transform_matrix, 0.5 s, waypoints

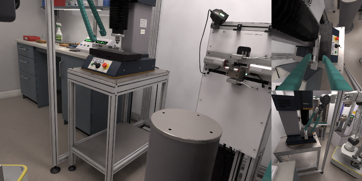R 696 621 1088, 37 23 -90, -61 -67 -42, 70. Camera 830 -883 1151, 11 95 -29, 99 -8 8
matrix: 0.698 -0.612 0.372 0.696 -0.708 -0.668 0.228 0.621 0.109 -0.423 -0.900 1.088; gripper: 0.070

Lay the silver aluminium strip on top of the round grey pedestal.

matrix: 0.695 -0.610 0.381 0.699 -0.710 -0.664 0.233 0.624 0.111 -0.433 -0.895 1.089
